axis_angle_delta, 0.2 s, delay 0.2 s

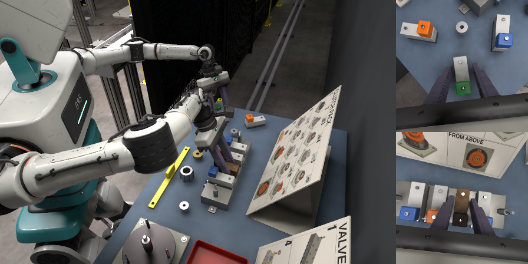R 545 -25 925, 37 -21 -91, -48 -88 1, 38. L 574 300 884, 18 -38 -91, -89 -45 0, 49. Base. Camera 422 -597 1606, 4 74 -67, 99 -9 -4

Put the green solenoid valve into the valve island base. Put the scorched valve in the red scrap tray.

right position: 0.0 0.1 -0.2; rotation: 0.94 -0.33 0.00 0.4; gripper: 0.0
left position: 0.1 0.0 -0.1; rotation: -0.15 -0.98 0.10 0.3; gripper: 0.6
base: 0.0 0.0 0.0
